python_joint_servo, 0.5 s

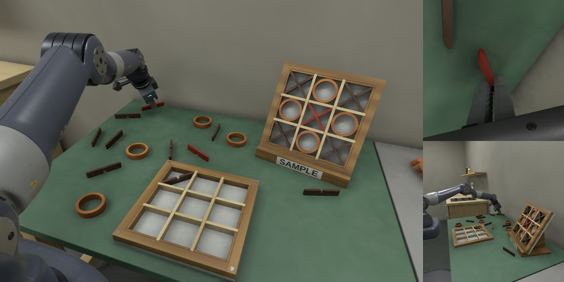R joints -16 83 20 -9 51 -118, 812 194 33, 45 1 -89, 59 75 30, 6. Torso joints 525. Base. Camera -3 -308 506, 78 25 -57, 32 -95 2
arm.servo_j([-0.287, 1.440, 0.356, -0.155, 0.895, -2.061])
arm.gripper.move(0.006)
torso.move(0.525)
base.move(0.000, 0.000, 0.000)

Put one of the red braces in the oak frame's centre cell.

arm.servo_j([-0.296, 1.271, 0.578, -0.304, 0.931, -1.725])
arm.gripper.move(0.000)
